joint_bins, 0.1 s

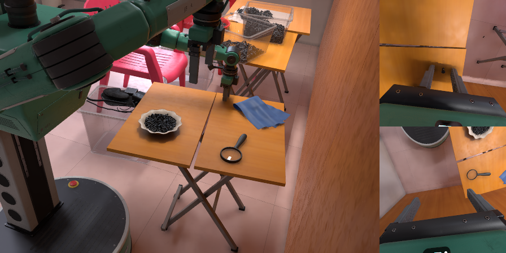R joints 120 5 -91 79 119 -97 76, 529 87 1067, 0 0 -100, 0 100 0, 110. L joints 12 72 -16 74 74 -82 -10, 472 715 635, 0 0 -100, 0 100 0, 38. Torso joints 465. Camera 761 -674 1453, -26 77 -58, 93 36 6

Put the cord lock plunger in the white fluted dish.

128 128 128 128 128 128 128 255 128 127 128 127 127 128 128 88 128
